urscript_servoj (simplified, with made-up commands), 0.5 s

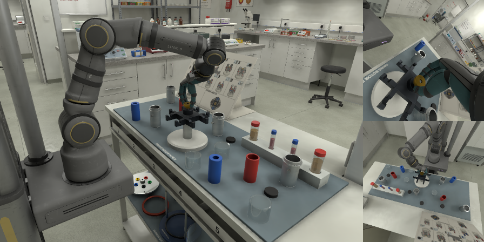R joints 4 13 -24 92 37 95 -122, 409 -61 161, 1 0 -100, -1 100 0, 26, tips 13 20 104, 18 59 105, 4 58 105. Torso joints 502. Base. Camera -64 -711 462, 51 75 -42, 83 -56 1
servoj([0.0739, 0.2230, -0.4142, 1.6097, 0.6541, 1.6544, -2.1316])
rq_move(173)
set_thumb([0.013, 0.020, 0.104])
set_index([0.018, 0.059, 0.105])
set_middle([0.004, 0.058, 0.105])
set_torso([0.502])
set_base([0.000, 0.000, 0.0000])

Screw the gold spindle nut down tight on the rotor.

servoj([0.0944, -0.2159, -0.2949, 2.0681, 0.5409, 0.9165, -1.1447])
rq_move(221)
set_thumb([0.014, 0.032, 0.101])
set_index([0.018, 0.053, 0.104])
set_middle([0.004, 0.057, 0.104])
set_base([0.000, 0.000, 0.0001])
